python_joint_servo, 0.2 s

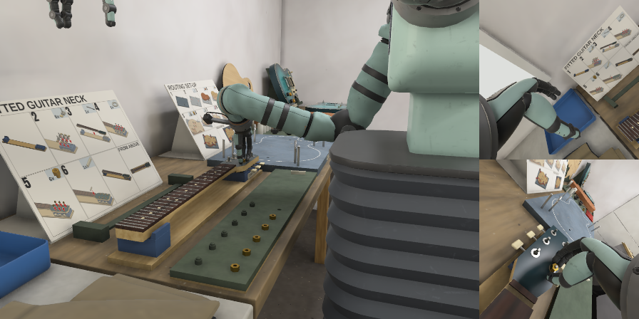R joints 22 4 -7 90 31 -151 152, 440 -283 58, 0 0 -100, -1 -100 0, 21, tips 13 23 104, 20 57 105, 5 56 106. L joints 77 75 -53 110 101 -95 82, 501 255 389, 0 0 -100, -100 0 0, 70, tips 12 2 105, 18 -80 105, 3 -81 105. Torso joints 384. Base. Camera 77 774 329, 32 -92 -24, -94 -33 0
right.servo_j([0.384, 0.078, -0.119, 1.570, 0.544, -2.634, 2.659])
right.gripper.move(0.021)
right.move_thumb(0.013, 0.023, 0.104)
right.move_index(0.020, 0.057, 0.105)
right.move_middle(0.005, 0.056, 0.106)
left.servo_j([1.343, 1.314, -0.932, 1.920, 1.769, -1.656, 1.430])
left.gripper.move(0.070)
left.move_thumb(0.012, 0.002, 0.105)
left.move_index(0.018, -0.080, 0.105)
left.move_middle(0.003, -0.081, 0.105)
torso.move(0.384)
base.move(0.000, 0.000, 0.000)

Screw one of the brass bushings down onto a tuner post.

right.servo_j([0.331, 0.247, -0.274, 1.689, 0.627, -2.480, 2.464])
right.move_thumb(0.013, 0.023, 0.105)
right.move_middle(0.005, 0.057, 0.105)
left.servo_j([1.344, 1.313, -0.932, 1.922, 1.769, -1.658, 1.433])
left.move_index(0.017, -0.080, 0.105)
